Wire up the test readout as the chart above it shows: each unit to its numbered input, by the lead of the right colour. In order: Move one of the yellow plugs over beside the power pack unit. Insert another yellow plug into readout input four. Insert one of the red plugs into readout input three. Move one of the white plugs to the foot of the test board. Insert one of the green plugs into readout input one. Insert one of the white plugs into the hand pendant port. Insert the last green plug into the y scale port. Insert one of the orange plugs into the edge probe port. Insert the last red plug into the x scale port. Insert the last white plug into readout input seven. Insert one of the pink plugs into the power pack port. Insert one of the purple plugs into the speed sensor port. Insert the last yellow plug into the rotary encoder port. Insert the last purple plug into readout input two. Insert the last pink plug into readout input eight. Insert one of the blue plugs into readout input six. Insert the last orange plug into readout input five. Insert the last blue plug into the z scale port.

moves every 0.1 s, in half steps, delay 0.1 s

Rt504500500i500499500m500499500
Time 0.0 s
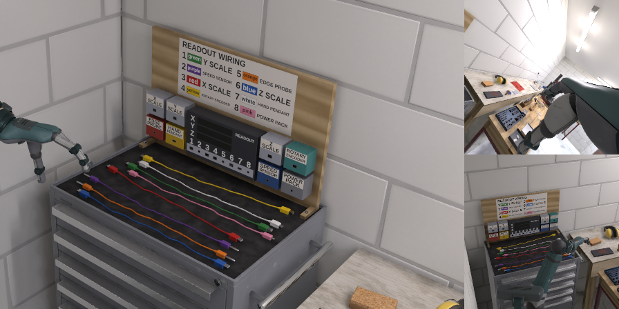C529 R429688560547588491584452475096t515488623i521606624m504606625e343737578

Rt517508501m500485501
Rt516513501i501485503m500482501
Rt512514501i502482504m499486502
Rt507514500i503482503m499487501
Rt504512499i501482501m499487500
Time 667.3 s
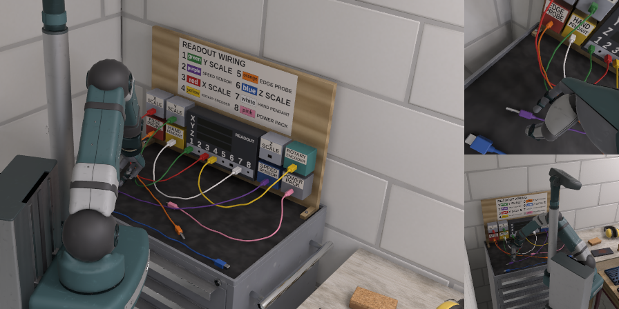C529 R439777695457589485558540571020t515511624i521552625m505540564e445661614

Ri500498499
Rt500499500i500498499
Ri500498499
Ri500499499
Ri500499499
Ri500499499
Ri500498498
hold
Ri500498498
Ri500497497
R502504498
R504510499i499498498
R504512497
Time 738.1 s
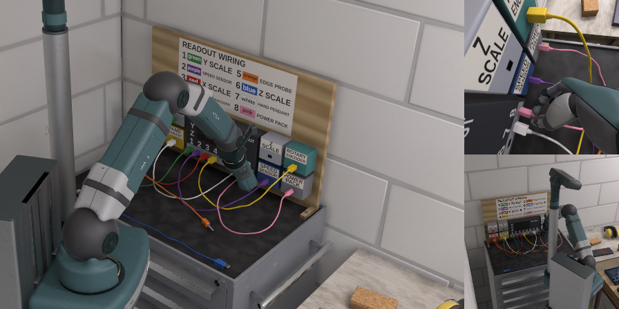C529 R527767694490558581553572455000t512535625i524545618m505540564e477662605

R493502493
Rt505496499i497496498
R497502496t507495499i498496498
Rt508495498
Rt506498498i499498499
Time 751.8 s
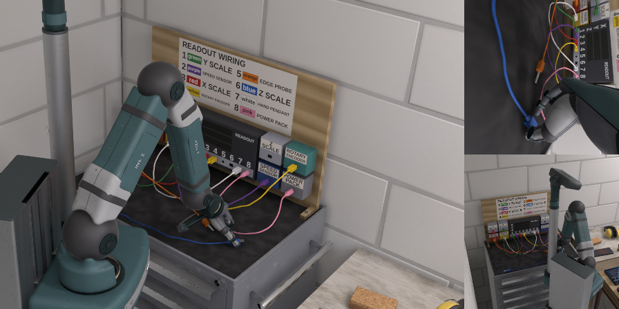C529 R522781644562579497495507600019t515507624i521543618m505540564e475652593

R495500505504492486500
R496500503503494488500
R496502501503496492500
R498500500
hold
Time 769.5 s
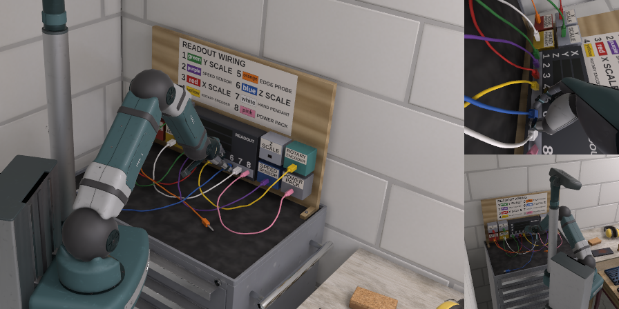C529 R516764711560575528479481596009t515526625i524560625m505540564e469664612

R499500496500500498500
R495500493498498498500i498500500
R493500493496498500500
R491502493496500503500
R491502495495502507500
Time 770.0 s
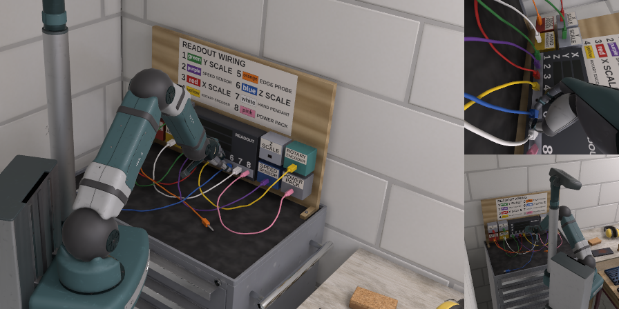C529 R515764709560575527478483596009t515526624i521560625m505540564e468663611

R491504495495504509500
R493504495495504511500
R497504496493504509500
R499502496493502507500
hold
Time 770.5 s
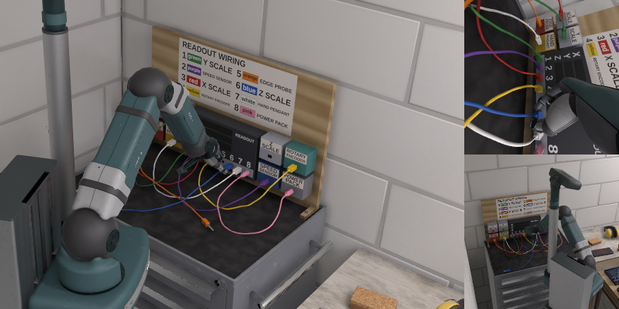C529 R513765708555581522482486597009t515526624i521560625m505540564e468663611

hold
hold
Rt500508500i499488495
hold
Ri499489495
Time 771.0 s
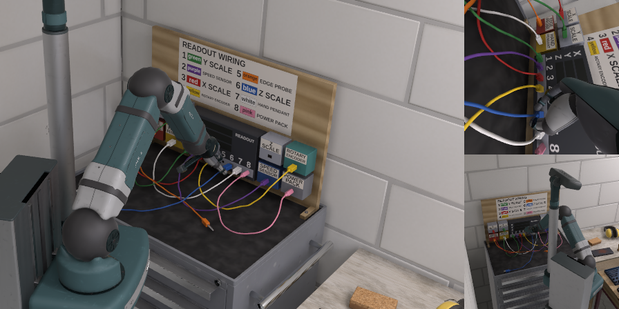C529 R513765708554582521482487598002t514529625i521553623m505540564e468663611

Rt501508500i500489495
Rt502512499i500489495
Rt503514498i499489494
Rt504518495i498489494
Rt504518495
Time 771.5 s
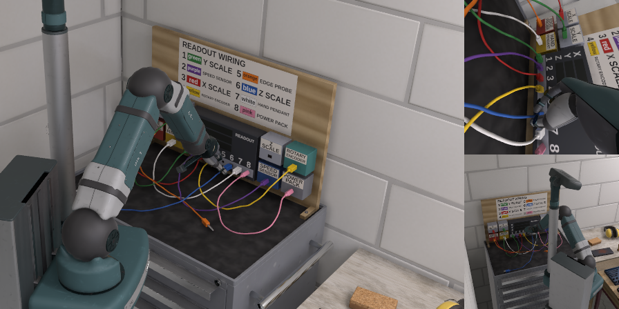C529 R513765708554582521482487598000t514532626i522551622m505540564e468663611

Rt505517494i498489494
hold
hold
hold
R506498499500500498500
R506498499499496496500
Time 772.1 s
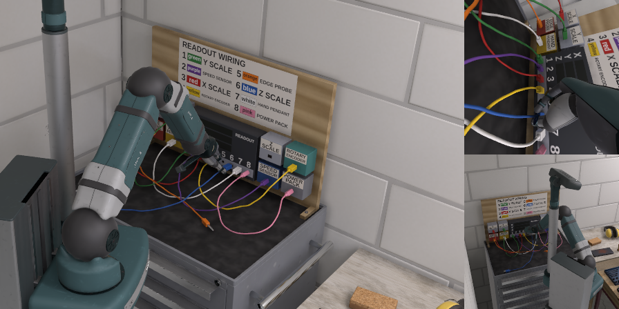C529 R512765708554582521482487597000t513532625i520551622m505540564e468663611

R504500500497494492500
R504500499495492489500
R504500499495492489500
R504500499495492489500
R502500498496490487500
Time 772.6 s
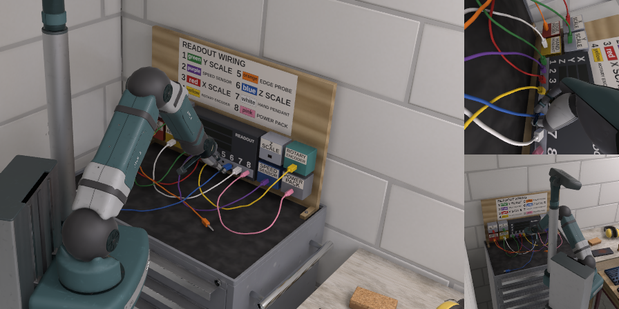C529 R512765708559578522475492596000t514532625i520551622m505540564e467663611

R502500496496490487500
R502500496495492489500
R502500498495492489500
R500500498495492491500
R500500498497496494500
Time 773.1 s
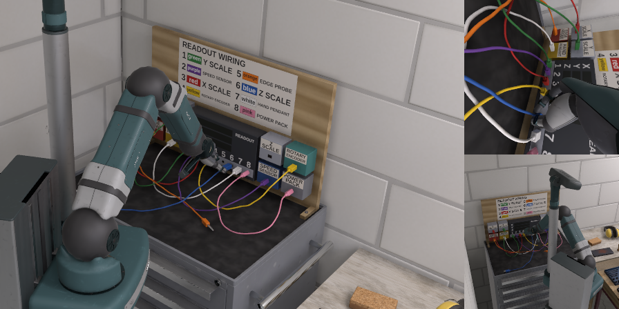C529 R512765708565572524465500594000t514532625i520552622m505540564e467663611

hold
R502500498500500498500
hold
hold
hold
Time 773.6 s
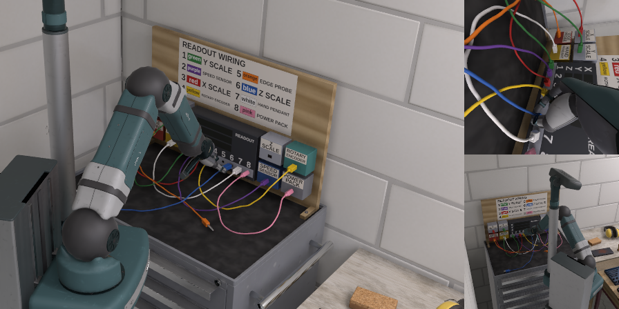C529 R512765708566571525464501593000t515532625i520552622m505540564e467663611

hold
hold
R504500497
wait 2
R504498497
R505498495
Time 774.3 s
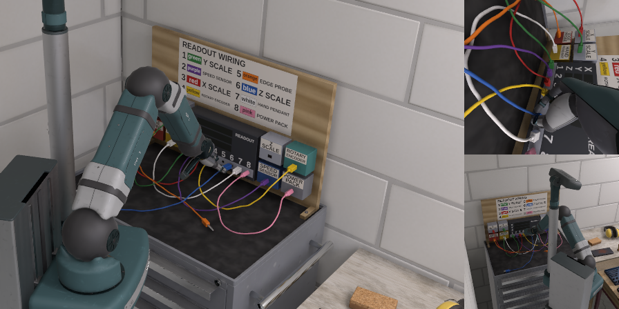C529 R512765707566571525464501593000t514532625i520552622m505540564e467663611

hold
R504500497
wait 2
Rt501503499i500489494
Rt502504499
Rt503505499
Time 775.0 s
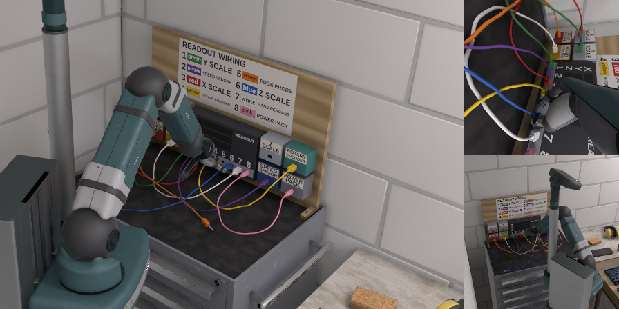C529 R512765707566571525464501593000t514530625i521551621m505540564e467662611

Rt504509499i500489494
Rt505512498
Rt505515497
Rt499503499i498496499
Rt499503498i498494498
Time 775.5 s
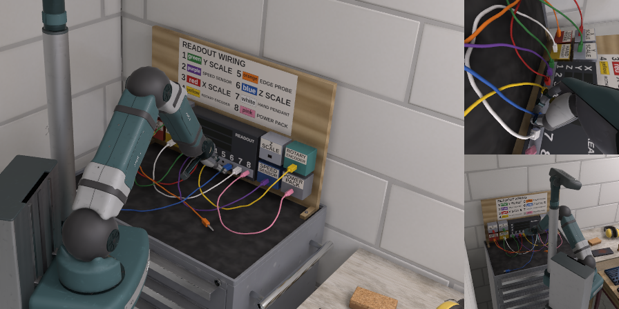C529 R513765707566571524464501593000t516533625i522547619m505540564e467662611

Rt498503497
Rt499506497i498492496
Rt500509497i498492495
Rt502512497i497492495
Rt504513498
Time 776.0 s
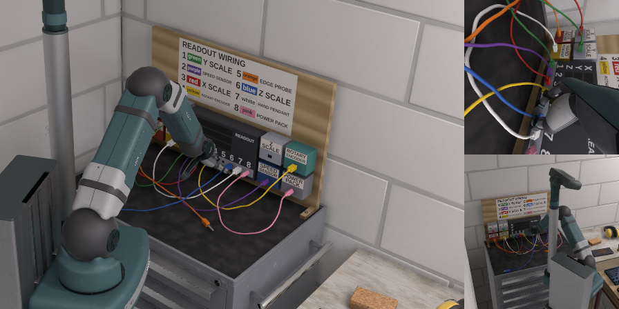C529 R513765707566571524464501593000t513530624i521543618m505540564e467663611

hold
hold
R498500500
hold
hold
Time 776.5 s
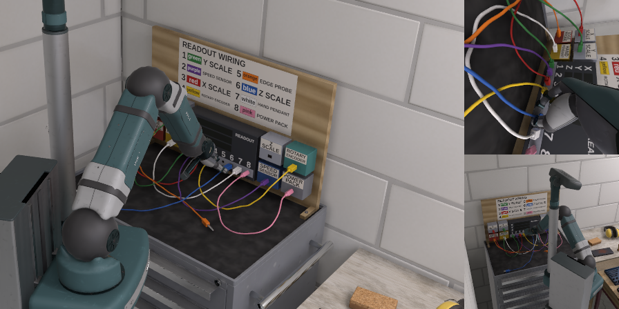C529 R512765707566571525464501593000t513531625i521543619m505540564e467662611

hold
R502498502
R501498504
R503498504
R503500506t503505499i499500499
R505500507t504508498
